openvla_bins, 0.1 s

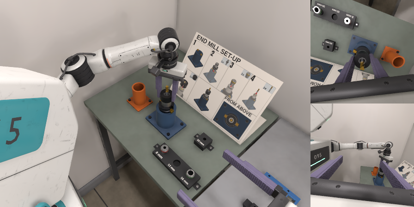R 107 149 529, -65 -53 55, 76 -49 43, 128. L 44 -31 998, 1 65 76, -93 -28 25, 48. Camera 918, -1 -65 -76

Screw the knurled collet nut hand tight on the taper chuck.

128 128 128 128 128 128 255 128 128 128 128 128 128 144
